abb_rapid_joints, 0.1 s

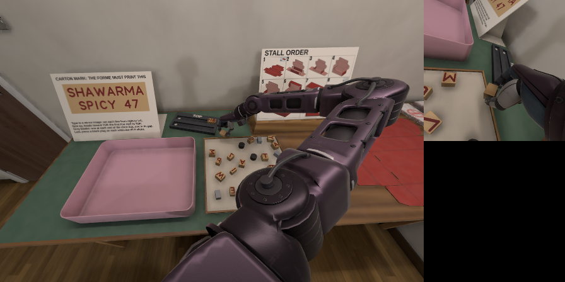R joints 57 107 -81 110 104 -29 -7, 351 -438 71, -1 14 -99, 100 6 0, 11, tips 13 24 104, 12 59 105, 5 37 54, -8 34 49, -18 33 44. Torso joints 605. Base. Head -49 49. Camera 101 -63 524, 43 -50 -75, -76 -65 0
MoveAbsJ [57.3,107.2,-81.3,110.3,104.4,-29.1,-6.9], vmax, fine, tool0;
g_MoveTo 11.4;
Set_thumb [12.8,24.0,104.0];
Set_index [12.3,59.0,105.1];
Set_middle [5.2,37.0,53.6];
Set_ring [-8.0,34.0,48.6];
Set_little [-17.7,33.0,44.2];
Set_torso [605.4];
Set_base [0.0,0.0,0.0];
Set_head [-49.3,48.6];

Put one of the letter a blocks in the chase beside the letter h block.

MoveAbsJ [55.4,107.3,-78.8,120.2,67.6,-31.3,16.7], vmax, fine, tool0;
g_MoveTo 0.0;
Set_thumb [14.1,40.9,98.3];
Set_index [15.0,41.8,100.4];
Set_middle [5.2,37.8,53.0];
Set_ring [-8.0,34.8,47.9];
Set_little [-17.6,33.8,43.5];
Set_base [0.1,0.2,0.0];
Set_head [-49.1,48.6];
